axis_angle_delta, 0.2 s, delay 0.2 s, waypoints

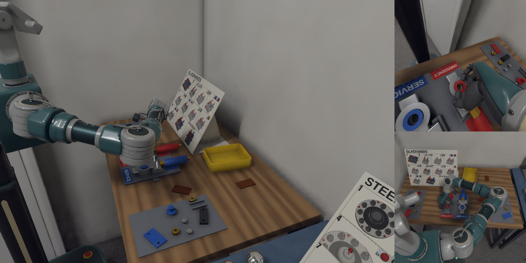R 397 -111 909, -19 -22 -96, -37 92 -14, 16, tips 17 24 108, 18 65 107, 7 45 63, -10 43 56, -22 41 51. Base. Camera 51 -1087 1530, 49 74 -46, 83 -56 -1

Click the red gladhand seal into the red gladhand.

position: 0.1 -0.2 0.1; rotation: 0.05 -0.94 -0.33 0.5; gripper: 0.0; thumb: 0.1 0.6 -0.3; index: 0.0 -0.6 0.0; middle: 0.0 0.0 0.0; ring: 0.0 0.0 0.0; little: 0.0 0.0 0.0
base: 0.0 0.0 0.0
